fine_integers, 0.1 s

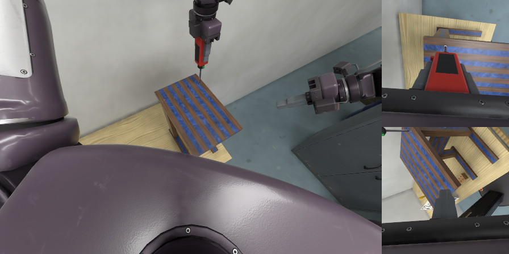R 422 -211 568, 0 71 -71, 0 -71 -71, 0. L 560 88 599, 1 0 -100, -70 -72 -1, 42. Base. Camera 109 13 912, 42 11 -90, 25 -97 0
42186,-21126,56819,-23550,-50,4,0,55997,8800,59862,-29021,11793,-187,4175,0,0,0

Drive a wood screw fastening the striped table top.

42395,-21111,56752,-23546,-42,26,12,56001,8837,58042,-28972,12065,-41,3193,-5,-1,-4
